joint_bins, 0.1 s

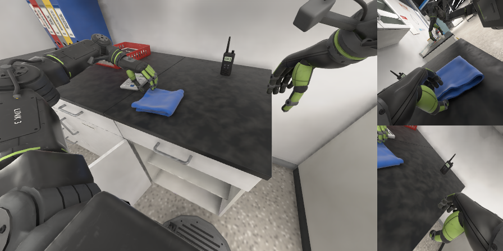R joints 115 34 -76 105 -92 87 -128, 451 -58 1014, 0 1 -100, 93 38 0, 62, tips 15 8 124, 21 85 126, 4 85 125, -13 86 122, -27 88 109. L joints -62 116 60 55 160 -94 -88, 475 410 919, 5 -35 -93, -16 92 -36, 39, tips 15 -20 124, 21 -74 125, 4 -74 125, -13 -75 122, -28 -77 109. Torso joints 223. Camera 96 36 1194, 64 30 -71, 42 -91 0

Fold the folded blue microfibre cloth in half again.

128 128 128 128 128 128 128 165 128 128 128 128 128 128 128 128 128 128 128 128 128 128 128 124 128 128 126 131 128 125 104 128 128 128 128 128 128 128 128 128 128 128 128 128 128 128 128
